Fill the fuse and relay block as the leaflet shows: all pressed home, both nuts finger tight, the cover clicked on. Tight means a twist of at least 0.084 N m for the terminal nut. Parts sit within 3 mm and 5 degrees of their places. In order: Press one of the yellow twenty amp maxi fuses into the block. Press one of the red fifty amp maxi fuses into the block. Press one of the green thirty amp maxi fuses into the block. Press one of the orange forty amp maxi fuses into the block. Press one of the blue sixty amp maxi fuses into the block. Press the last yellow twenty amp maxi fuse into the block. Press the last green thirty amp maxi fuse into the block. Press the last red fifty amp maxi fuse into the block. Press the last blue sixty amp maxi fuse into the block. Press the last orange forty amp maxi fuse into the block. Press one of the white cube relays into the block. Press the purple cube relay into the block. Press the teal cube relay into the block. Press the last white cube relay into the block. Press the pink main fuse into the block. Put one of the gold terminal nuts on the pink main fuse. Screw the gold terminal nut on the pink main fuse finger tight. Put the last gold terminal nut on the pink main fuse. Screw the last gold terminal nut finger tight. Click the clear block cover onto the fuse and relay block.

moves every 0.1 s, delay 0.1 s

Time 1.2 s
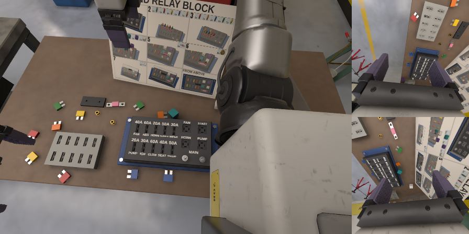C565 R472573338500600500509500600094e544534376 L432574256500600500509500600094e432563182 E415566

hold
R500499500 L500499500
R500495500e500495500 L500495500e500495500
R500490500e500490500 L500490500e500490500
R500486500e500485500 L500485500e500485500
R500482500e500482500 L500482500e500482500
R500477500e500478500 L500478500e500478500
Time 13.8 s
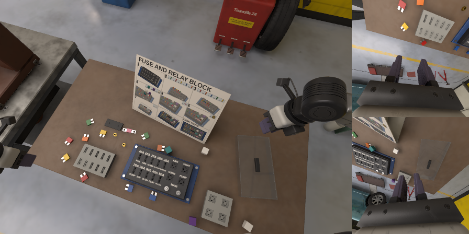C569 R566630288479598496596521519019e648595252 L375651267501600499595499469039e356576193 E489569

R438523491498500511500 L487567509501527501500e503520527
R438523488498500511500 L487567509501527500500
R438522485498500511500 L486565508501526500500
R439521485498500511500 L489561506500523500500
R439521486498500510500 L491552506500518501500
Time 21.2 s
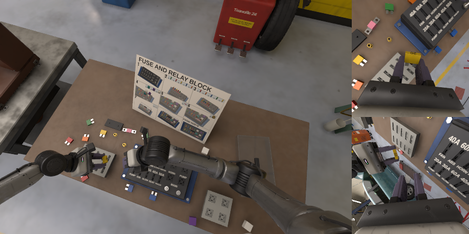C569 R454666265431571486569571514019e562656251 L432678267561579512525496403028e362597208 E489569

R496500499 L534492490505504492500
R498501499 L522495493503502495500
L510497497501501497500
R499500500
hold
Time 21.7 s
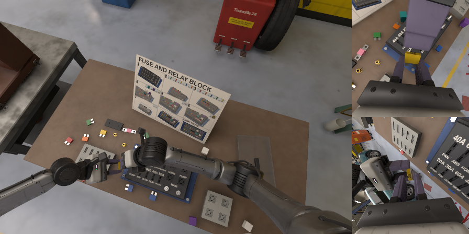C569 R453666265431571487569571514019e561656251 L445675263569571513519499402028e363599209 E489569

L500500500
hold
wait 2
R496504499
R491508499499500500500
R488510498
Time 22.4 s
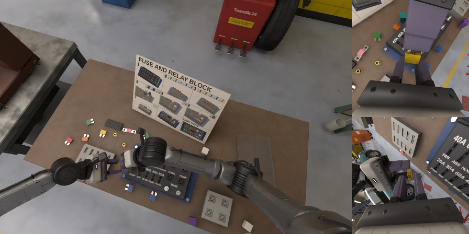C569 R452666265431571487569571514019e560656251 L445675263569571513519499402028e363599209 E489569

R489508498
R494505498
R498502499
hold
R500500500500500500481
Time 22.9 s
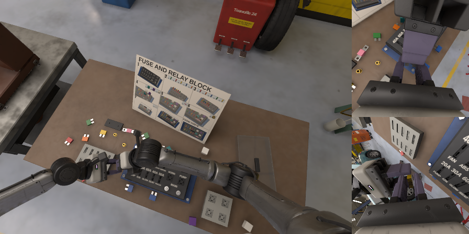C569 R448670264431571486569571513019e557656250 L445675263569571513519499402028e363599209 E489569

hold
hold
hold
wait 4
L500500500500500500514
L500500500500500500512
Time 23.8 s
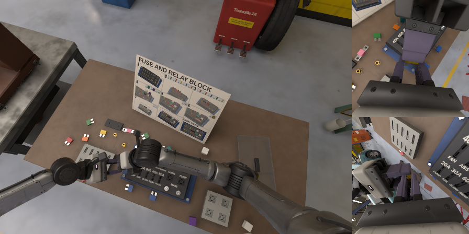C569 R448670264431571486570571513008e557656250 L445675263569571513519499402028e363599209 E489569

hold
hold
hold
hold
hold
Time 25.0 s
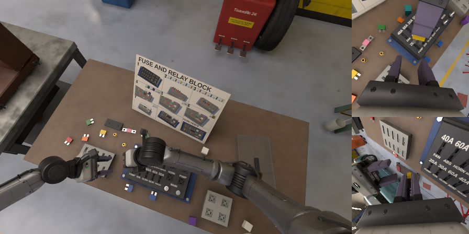C569 R457672266443582488582557504008e559655251 L431673266563577513527494404040e360593206 E489569

R533516509498520465500e486495509 L436522527485482517500
R533516509500520466500 L435522528486481518500
R528519508502518471500 L434523527487481519500e504501521
R521522505503514478500 L434523527489480519496e506503524
R512521503502508488500 L434522527491479520500e508506526
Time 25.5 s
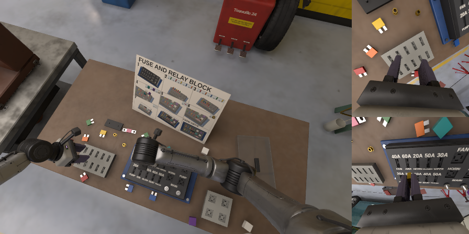C569 R472680270489599497596510475008e554654253 L401683278536593507556484419043e361593212 E489569

R505516501 L436522527492479520500
R501509500500500499500 L443521524494482518500
R500503500 L452520520496485515500
L469519512498490510500
R500500500 L487518506499495505500
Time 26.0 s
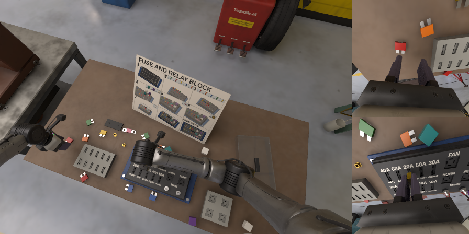C569 R475687271500600500595500468008e554654253 L368694292503600501584498446039e368600227 E489569

L497512501
L500505500
hold
hold
hold
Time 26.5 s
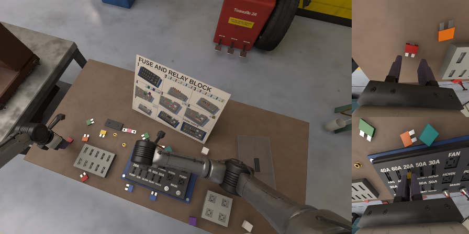C569 R475687271500600500595500469008e554654253 L367698292500600500585500448039e369601228 E489569

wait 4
R500504500 L500505501500501500500
R499508500 L499509502
R500510500501501499500 L500514502
R500509500 L500517502500501500500
R500506500500500500500 L500516501
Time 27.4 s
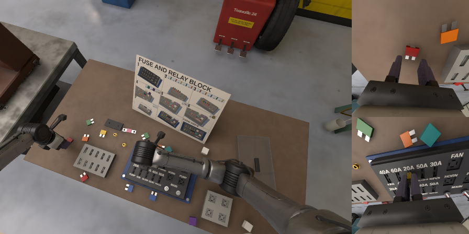C569 R475690271500600500595500468008e553655252 L367703293500600500585500447039e372605230 E489569

L500512500
L500506500
hold
hold
R500505500 L499500500500500500461
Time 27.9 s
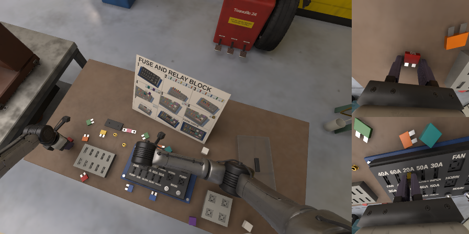C569 R475690271500600500595500468008e554655252 L367707293500600500584500446039e373607231 E489569

R500508500
R500510500
R500511499
hold
hold
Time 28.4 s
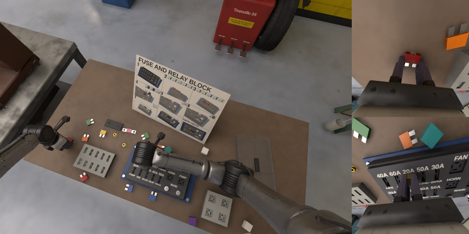C569 R475692271500600500595500468008e553655251 L366707293500600500584500446029e373607231 E489569

R500508500
hold
hold
hold
R500504500
R500500500
R500499500
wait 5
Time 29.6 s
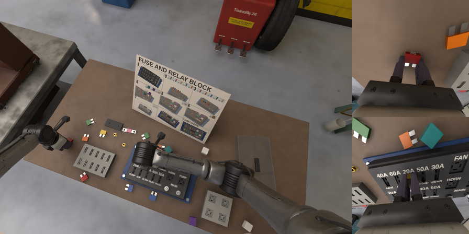C569 R475692271500600500595500468008e554655251 L366707293500600500584500446028e373607231 E489569

R499498500
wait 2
R499499500500500500515 L500494500
R499500500500500500511 L501485500
L507473498501502498500e486479490
L517466494501505495500
L534470486502510490500
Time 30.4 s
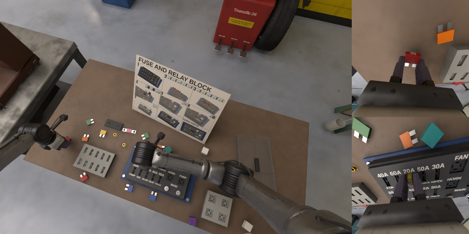C569 R474692271500600500595500468019e553655251 L369699293502600501583499445028e370603229 E489569

L551479480504515486500
L561485477506518484500
L562486477507518483500
L562485477508518483500e494496483
R500499500 L562484476509517483500e495496485
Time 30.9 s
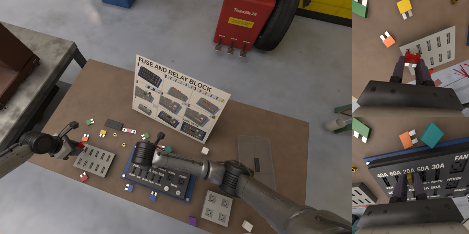C569 R475692271500600500595500468019e553655251 L399687281530595507561487422028e363596215 E489569

R500491500500500501500 L562484476510517483500
R498481499500499503500 L562484476511517483500
R489473497498493511500e504498506 L562484477512516484500
R479469494497486521500 L560484477513515484500
R469467493499480531500 L554486479512513486500
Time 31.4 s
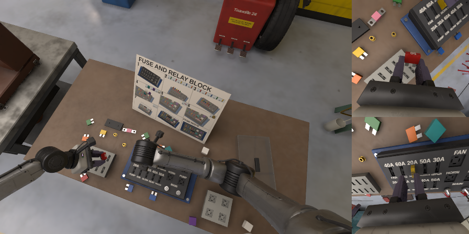C569 R470681270485599497596514477019e555654253 L430679269557581512532492406028e362597209 E489569

R464468490501477537500 L546488482511511488500
R465470490503478537500 L533491487508508491500
R470473492504482533500 L520494493505505494500
R478480495504487525500 L509497497
R486487496503492517500
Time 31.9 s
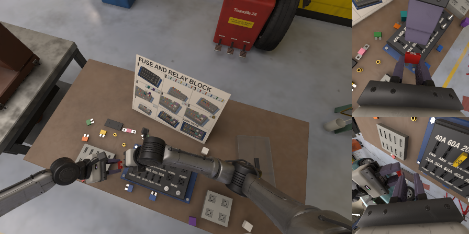C569 R455668266438577488577563509019e560655252 L445675264569571514519500402028e363600208 E489569

R493494498
L500500500
hold
hold
hold
hold
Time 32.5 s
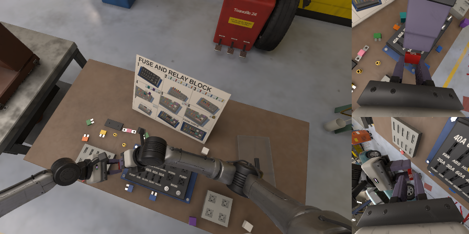C569 R453665265431571486570570513019e561655252 L445675263569571514519500402028e363600208 E489569

hold
hold
hold
R500501500
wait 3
R496504499501500501500
R491509498
R489511497
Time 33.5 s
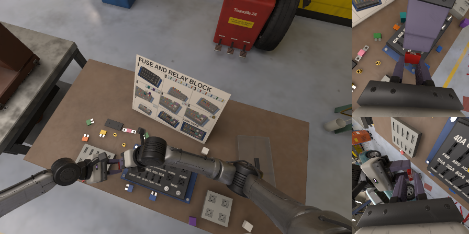C569 R452666265431571487569571514019e560656251 L445675264569571514519500402028e363600208 E489569

R489510498500499500500
R494507499
hold
hold
R500500500500500500481
hold
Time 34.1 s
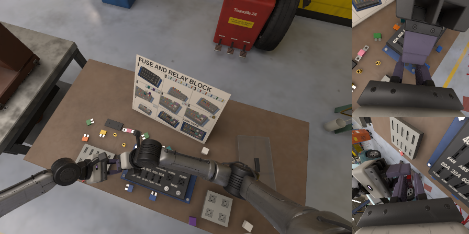C569 R448670264431571486569571514019e557656250 L445675263569571514519500402028e363600208 E489569

hold
hold
hold
hold
hold
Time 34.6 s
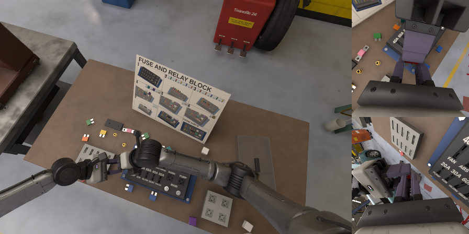C569 R448670264430571486569571514008e557656250 L445675264569571514519500402028e363600208 E489569

hold
L500500500500500500514
L500500500500500500512
hold
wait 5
R506499501500501500500 L494494499
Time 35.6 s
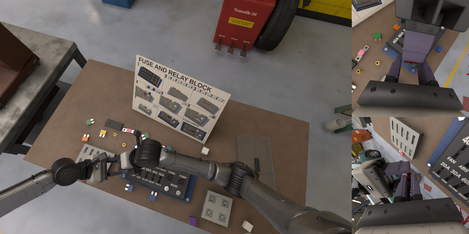C569 R448670264431571486569571514008e557656250 L445675263569571514519500402040e363600208 E489569

R514499502499502498500 L490490500500500502500
R523503503498505490500 L495497512497498508500e501494514
R531508505496509481500e508498506 L506509528493496516500e510507537
R538512507496514473500 L518521544491494524500
R543514507496518467500 L525530551490492528503
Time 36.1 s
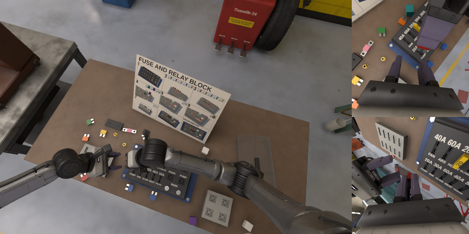C569 R461673266447585491585553502008e562656251 L446677273553584510524496403040e366602220 E489569

R545515505498520465500 L528533554491490530500
R544515505500521466500 L527533553491490531500
R537519504501518471500 L525530547493491528500
R527522503502513479500 L521527538495493523496
R514521501501507488500 L512524522497496514500
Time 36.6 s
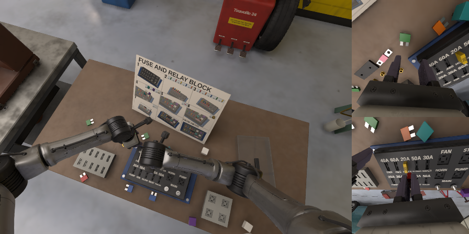C569 R480681268493600499596507473008e560655251 L458691297509600502540498408043e389613249 E489569

R505516500501503495500 L505520509499498507500
R500510499500501499500 L500513501500499502506e509503505
Le503499503
L500500501500500500500
hold
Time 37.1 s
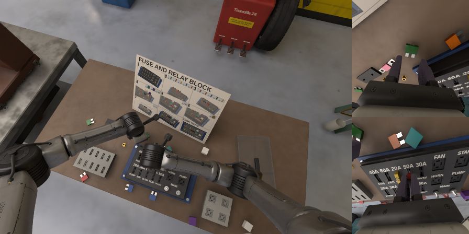C569 R482687268500600500595500469008e560656250 L460698301500600501543501410039e400617257 E489569

hold
hold
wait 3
R499504500 L500504500499501500500
R499507501 L500509501499502500500
R500509501e501500502 L500514501
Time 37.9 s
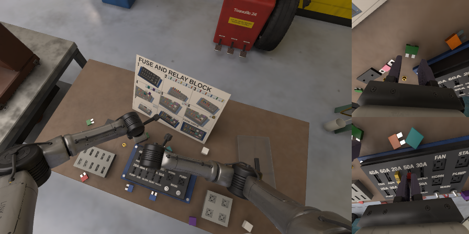C569 R482688268500600500595500469008e560656250 L460699301500600500542500409039e401617257 E489569

R500509500e502500502 L500517500500501500500
R500506500 L500515500
L500511500
R500502500 L500506500
hold
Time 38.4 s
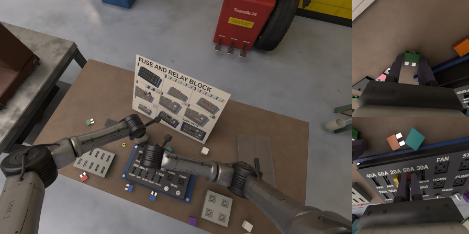C569 R482690268500600500595500468008e561656250 L460707301500600500541500409039e404620257 E489569

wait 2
R500504500 L499500500500500500461
R500507500
R500510500
R500511500
hold
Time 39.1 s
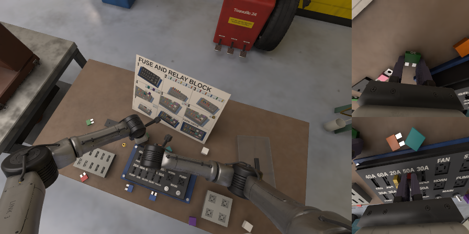C569 R482692268500600500595500469008e561656250 L460707301500600500541500409029e404621257 E489569

R500508500
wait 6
R500503500
R500500500
R500499500
hold
hold
hold
hold
R499498500
hold
hold
R499498500500500500514 L499492500
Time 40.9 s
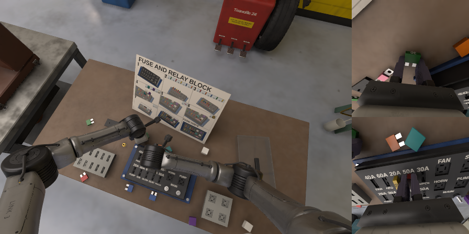C569 R482692268500600500595500468008e561656250 L460706301500600500541500409028e404620257 E489569

R499499500500500500511 L499483499500501499500
L496470492501502495500
R500500500 L492463482502503489500
L485463466504505480500
L481468453507508473500
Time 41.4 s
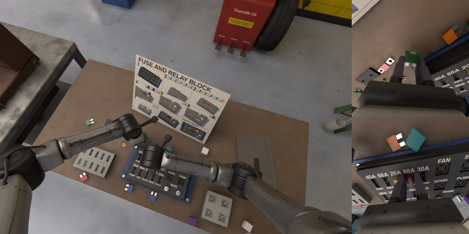C569 R482692269500600500595500468019e561656250 L458693296510599502537498407028e389614249 E489569

L478471444508509469500
L479472444509509468500
L481474451509507471500
R500499501 L484477459509506476500
R500493500 L488483472507504483500
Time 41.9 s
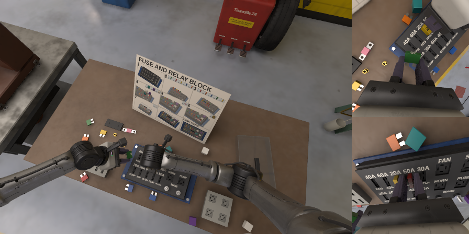C569 R482692268500600500595500468019e561656250 L448680272555583510523497403028e367604220 E489569

R499486500500500501500 L492490483505502489500
R493478500499496506500 L497495492
R484473499498491512500
R471472497498486521500 L500500500500500499500
R462473496498482529500e502498505
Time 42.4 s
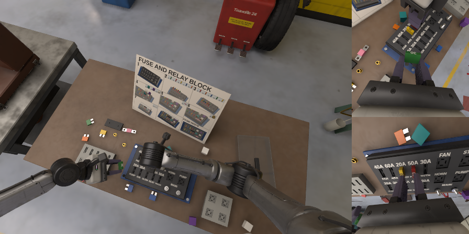C569 R477682268488599498597511476019e560655251 L445675263569571514519500402028e363599208 E489569

R458473495500480533500
R459472495503480533500
R464475495504484530500
R471480496504488525500
R480487498503492518500
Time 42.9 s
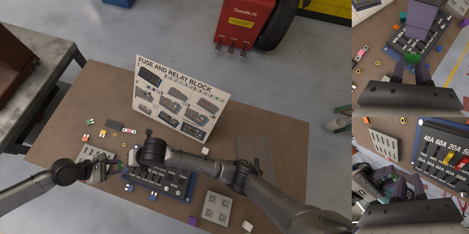C569 R457668265440580489579560507019e561655252 L445675263570571514519500402028e363599208 E489569

R488492499502495511500
R494496499501498505500
hold
R500500500
hold
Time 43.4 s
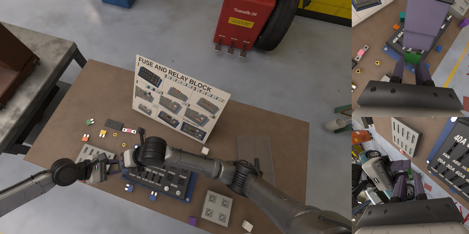C569 R453665265431571487570570513019e561655252 L445675263570571514519500402028e363599208 E489569

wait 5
R500501500
L501500500
hold
hold
hold
R495505498
R491509497500499501500
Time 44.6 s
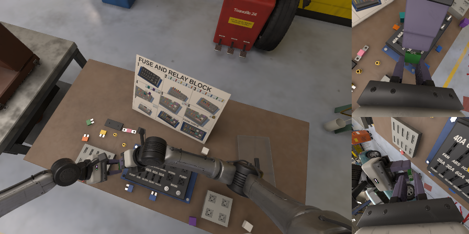C569 R453666265431571487570570513019e560655251 L445675263570571514519500402028e363599208 E489569

R489511497
R490509498
R494506498
hold
hold
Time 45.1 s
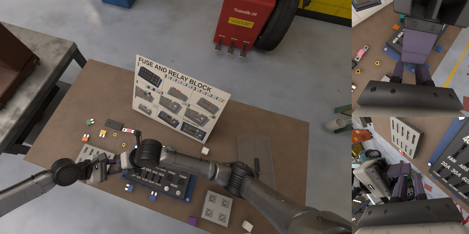C569 R448670264430570486569571514019e557656250 L445675263570571514519500402028e363599208 E489569

R500500500501500500481
hold
hold
hold
hold
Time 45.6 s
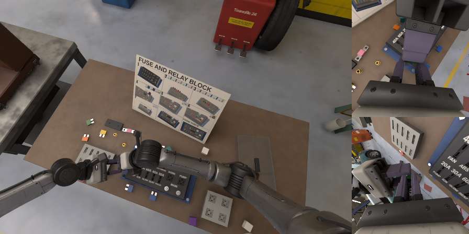C569 R448670264430571487569571514008e557656250 L445675263570571514519500402028e363599208 E489569

hold
hold
hold
L500500500499500500514
L500500500499500500512
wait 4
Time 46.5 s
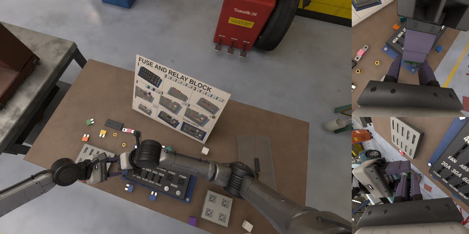C569 R448670264430571487569571515008e557656250 L445675263570571514519500402040e363599209 E489569

hold
hold
R507499502499500499500 L495496499
R515499503499501497500 L489492499500501501504e495488496
R526503503498505490500 L477492505501502505500
R536508502496509482500 L466497513501503509500
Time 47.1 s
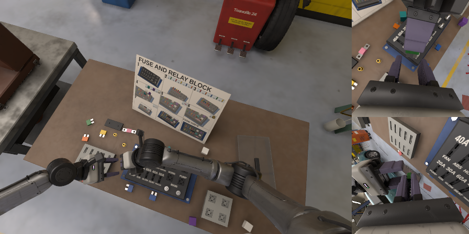C569 R454670264435575487574567512008e561656250 L440672264568572513518501402040e361596207 E489569

R545513502495514473500 L456508523501504515500
R553516503496518466500e508499503 L451518532501505519500
R556516503498521464500e506499503 L449522537500506521500
R555516503500522465500e505500501 L448523537500507522500
R545519501501518472500 L448523536499508522500
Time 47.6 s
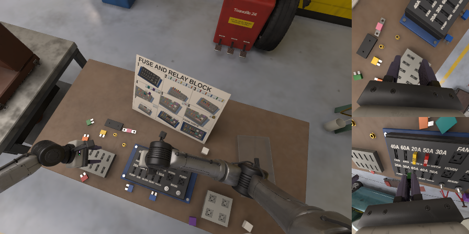C569 R480678266480598497596519481008e566656251 L415680279543590508507506400044e362595215 E489569

R532521500502513479500 L447523536499508522500
R518521500502508488500 L447522537498508522500
R507518500 L448522535498508521500e516508536
R501511500 L456521531498507518500
L464520525498505515500
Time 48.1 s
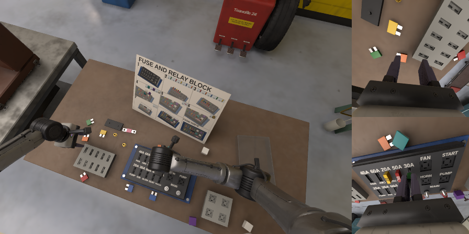C569 R489687266500600500595500468008e568656248 L389692297509600501492502400044e369599231 E489569

R500500500 L478520515499503510500
L491517506500502505500
L498511501500501502500
hold
hold
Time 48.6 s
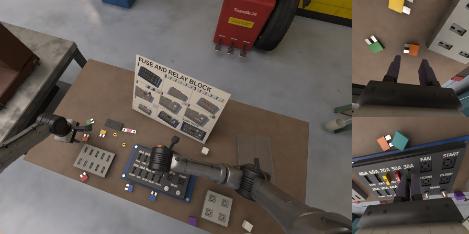C569 R489687266499600500595501469008e568657249 L383698301500600500488500401044e374603236 E489569

hold
hold
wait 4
R500504500499500499500 L501504500
R500508500 L501509500500499500500
R500510500 L501515500
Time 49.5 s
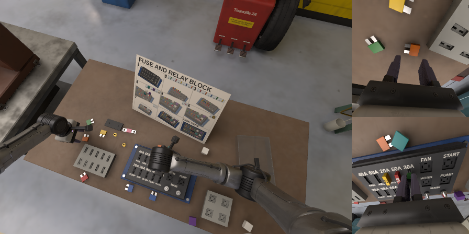C569 R489688266500600500595500469008e567657248 L383699301500600500489500401044e374603236 E489569

R500509500 L501517500
R500506500 L501516500
L500511500
L500506500
hold
